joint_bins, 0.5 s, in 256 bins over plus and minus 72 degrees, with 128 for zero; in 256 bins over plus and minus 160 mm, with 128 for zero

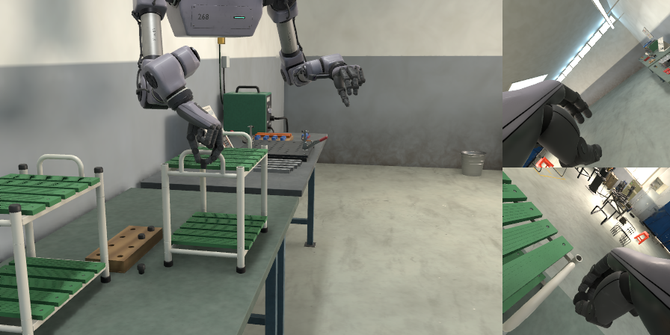R joints 19 4 95 33 -93 -59, 525 -221 310, 4 -9 -100, 43 90 -6, 11, tips 15 33 124, 22 61 126, 5 58 125, -12 43 56, -28 41 51. L joints -36 25 137 9 -22 8, 394 281 431, 63 -11 -77, -74 24 -63, 43, tips 15 -18 124, 23 -76 126, 5 -75 126, -11 -40 66, -27 -38 60. Torso joints 758. Base. Camera 1706 -617 556, -89 39 -21, 40 91 0

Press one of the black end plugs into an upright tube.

140 115 113 132 113 108 0 128 128 128 128 128 128 128 128 128 128 128 128 128 128 128 128 128 128 128 128 128 113 128 128 128 128 128 128 128 128 128 128 128 128 128 128 128 128 128 128 128
